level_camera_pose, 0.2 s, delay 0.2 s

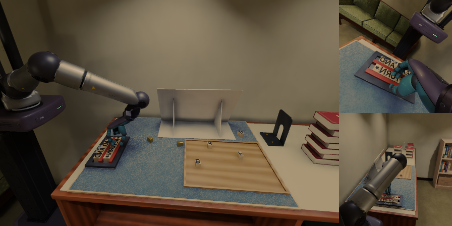R -249 480 662, -4 99 -16, -100 -2 9, 24, tips 15 27 124, 24 66 125, 6 66 125, -10 42 57, -22 41 51. Base. Camera 544, 0 44 90, 100 1 0
R438620416496599484400498509024t500500500i500500500m500500500r500500500l500500500 B500500500

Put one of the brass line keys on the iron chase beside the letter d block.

R454615418489599489424499565043t500490500i500509500m500509500r500499505l501498507
